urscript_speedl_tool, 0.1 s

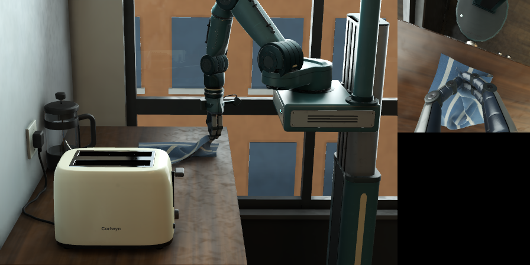R 50 671 1978, 0 100 -1, 37 0 -93, 0, tips 0 -9 123, 10 3 124, -10 4 124. Camera 724, 0 32 95, 100 -1 0

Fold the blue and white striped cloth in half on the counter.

speedl(in_tool([0.018, -0.026, 0.070, -0.04, 0.04, -0.20]), a=5)
rq_move(255)
set_thumb([0.000, 0.000, 0.000])
set_index([0.000, 0.000, 0.000])
set_middle([0.000, 0.000, 0.000])
